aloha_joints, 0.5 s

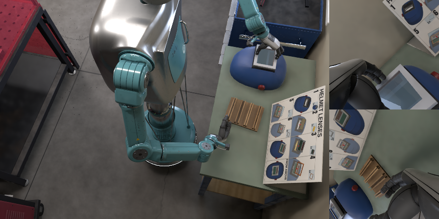R joints 0 31 -26 82 95 -46 74, 372 -126 998, 19 98 7, 27 2 -96, 50, tips 15 14 125, 21 80 125, 4 79 125. L joints 67 45 -107 86 26 -38 80, 509 264 1010, 1 0 -100, -100 3 -1, 79, tips 15 0 125, 21 -94 125, 4 -94 125. Torso joints 565. Base. Camera 275 -651 2244, -15 38 -91, 97 24 -6
[1.168, 0.790, -1.865, 1.502, 0.461, -0.660, 1.393, 0.83, 0.015, 0.000, 0.125, 0.021, -0.094, 0.125, 0.004, -0.094, 0.125, 0.008, 0.535, -0.455, 1.428, 1.652, -0.796, 1.288, 0.53, 0.015, 0.014, 0.125, 0.021, 0.080, 0.125, 0.004, 0.079, 0.125, 0.565, 0.000, 0.000, 0.000]

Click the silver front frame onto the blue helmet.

[1.151, 0.782, -1.861, 1.485, 0.447, -0.649, 1.399, 0.82, 0.015, 0.000, 0.125, 0.021, -0.094, 0.125, 0.004, -0.094, 0.125, 0.009, 0.535, -0.456, 1.428, 1.651, -0.796, 1.289, 0.53, 0.015, 0.014, 0.125, 0.021, 0.079, 0.125, 0.004, 0.080, 0.125, 0.565, 0.000, 0.000, 0.000]
